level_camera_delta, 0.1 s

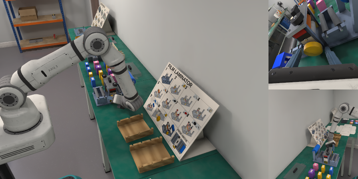R -132 746 1041, -53 43 74, 81 50 29, 66. Base. Camera 789, -1 55 84, 100 3 0

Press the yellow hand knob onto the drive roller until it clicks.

R514490479500500500500
